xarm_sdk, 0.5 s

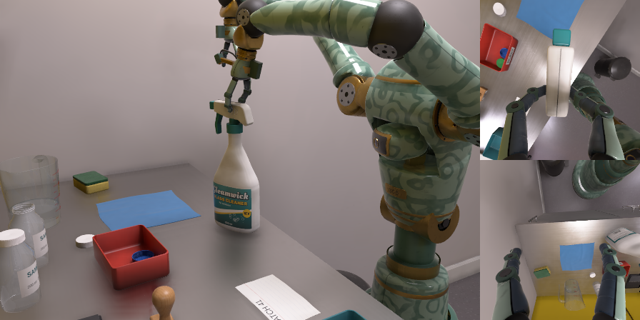R 281 -410 327, 0 0 -100, 0 100 0, 83, tips 0 -50 96, 0 49 97. L 409 -130 266, 12 -23 -97, -89 -46 0, 17, tips 0 12 95, 0 -16 96. Camera 783 628 405, -43 -86 -28, -89 45 -1
right.set_servo_cartesian([281.4, -410.2, 327.0, 179.9, -0.1, 180.0])
right.set_gripper_position(850)
right.move_thumb(0.0, -49.5, 96.4)
right.move_index(0.0, 49.0, 96.9)
left.set_servo_cartesian([409.3, -130.3, 266.0, 179.9, -15.0, -62.3])
left.set_gripper_position(177)
left.move_thumb(0.0, 12.3, 95.2)
left.move_index(0.0, -16.0, 96.1)

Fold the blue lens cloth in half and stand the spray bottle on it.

right.set_servo_cartesian([281.3, -410.2, 326.9, 180.0, -0.1, 180.0])
left.set_servo_cartesian([414.7, -123.6, 269.1, 180.0, -15.2, -62.0])
left.set_gripper_position(24)
left.move_thumb(0.0, -15.3, 75.3)
left.move_index(0.0, 23.2, 64.0)
